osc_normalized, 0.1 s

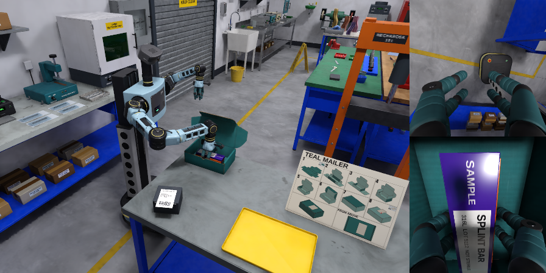R 517 -179 17, 0 0 -100, -18 -98 0, 64, tips 19 -41 131, 19 39 131, -19 36 131, -19 -37 131. L 257 411 149, 1 -17 -98, 4 -98 17, 35, tips 19 26 131, 19 -26 131, -19 -26 131, -19 25 131. Base. Camera 850 -1439 950, -24 83 -51, 96 29 2

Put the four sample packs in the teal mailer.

[0.000, 0.000, 0.000, 0.000, 0.000, 0.000, 0.47, 0.000, 0.018, -0.006, 0.000, -0.012, -0.006, 0.000, 0.000, 0.000, 0.000, 0.000, 0.000, 0.000, 0.000, 0.000, 0.000, 0.000, 0.000, 0.36, 0.000, 0.000, 0.000, 0.000, 0.000, 0.000, 0.000, 0.000, 0.000, 0.000, 0.000, 0.000, 0.000, 0.000, 0.000]
